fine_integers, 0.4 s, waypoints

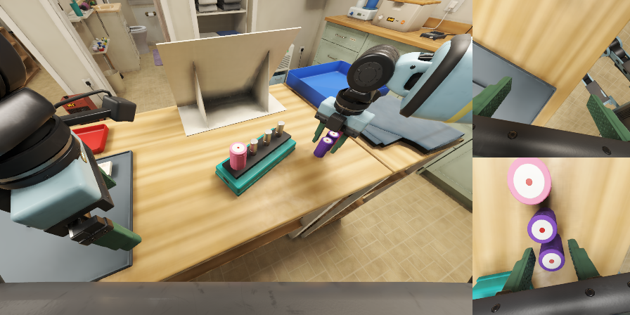R 545 -265 48, 1 0 -100, -75 -66 -1, 48. L 308 184 146, 0 0 -100, -75 -66 0, 110. Base. Head 0 51. Camera 215 0 384, 63 0 -77, 0 -100 0
54502,-26528,4790,-28607,12878,-62,4840,30757,18445,14648,-28642,12881,72,11000,0,0,0,1,8850

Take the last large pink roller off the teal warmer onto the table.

53502,-24528,12790,-28680,12722,-71,6155,30638,18451,14658,-28643,12880,67,11000,25,-24,-3,-4,8841
